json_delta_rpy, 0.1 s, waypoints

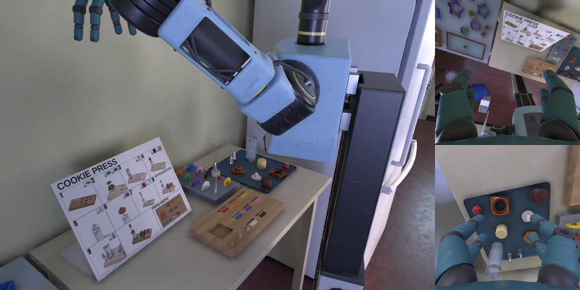R 171 -523 154, 0 1 -100, 47 88 1, 72, tips 19 -44 131, 19 44 131, -19 44 131, -19 -44 131. L 449 193 669, 0 0 -100, 0 -100 0, 112, tips 19 66 131, 19 -66 131, -19 -66 131, -19 66 131. Base. Camera -3 807 745, 29 -86 -41, -94 -33 2

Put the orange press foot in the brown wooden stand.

{"right": {"position": {"x": -11.0, "y": -9.8, "z": -31.2}, "rotation": {"roll": -0.3, "pitch": -0.6, "yaw": -0.3}, "grip": 0.47, "thumb": {"thumb_x": 0.0, "thumb_y": 6.5, "thumb_z": -0.5}, "index": {"index_x": 0.0, "index_y": -9.0, "index_z": -0.5}, "middle": {"middle_x": 0.0, "middle_y": -9.0, "middle_z": -0.5}, "ring": {"ring_x": 0.0, "ring_y": 9.0, "ring_z": -0.5}}, "left": {"position": {"x": -0.2, "y": 0.6, "z": 0.0}, "rotation": {"roll": 0.0, "pitch": -0.1, "yaw": 0.0}}, "base": {"forward": 0.0, "left": -0.3, "turn_left": 0.0}}
